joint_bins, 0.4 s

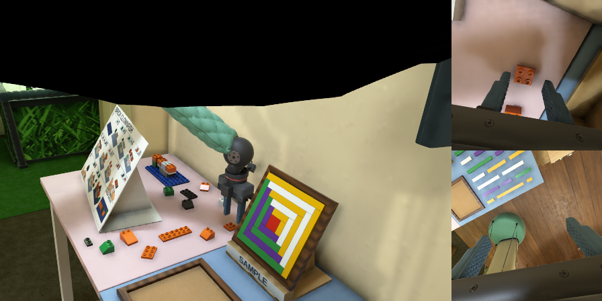R joints 65 71 -41 122 -84 115 -132, 599 -436 617, 0 0 -100, 0 -100 0, 110. L joints 71 38 -106 75 81 -59 62, 843 296 46, 0 0 -100, 35 -94 0, 47. Torso joints 886. Base. Camera 423 -633 672, 35 86 -38, 93 -35 6

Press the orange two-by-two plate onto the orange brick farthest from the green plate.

128 128 128 128 128 128 128 255 122 124 128 118 128 133 124 110 128 128 128 128
